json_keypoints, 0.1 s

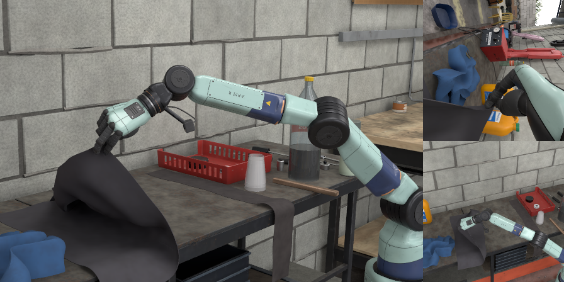R 830 169 1167, 62 -24 -75, 47 88 11, 0, tips -1 51 120, 20 37 120, 8 55 128, -10 43 56, -22 42 51. Camera 687 1647 1524, -7 -97 -22, -100 7 2
{"arm": {"points": [755.5, 198.2, 1256.5, 825.1, 160.2, 1165.9, 834.6, 177.7, 1168.0], "thumb": [-1.4, 50.6, 119.9], "index": [19.9, 37.1, 119.9], "middle": [7.9, 55.4, 128.3], "ring": [-10.0, 43.5, 55.7], "little": [-22.0, 41.7, 50.9]}}

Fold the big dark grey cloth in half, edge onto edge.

{"arm": {"points": [743.9, 173.7, 1313.7, 819.5, 149.8, 1223.1, 827.4, 167.7, 1227.1], "thumb": [19.9, 83.9, 101.2], "index": [17.8, 30.2, 115.6], "middle": [3.7, 30.2, 113.0], "ring": [-10.1, 43.7, 55.4], "little": [-21.3, 41.3, 51.4]}}
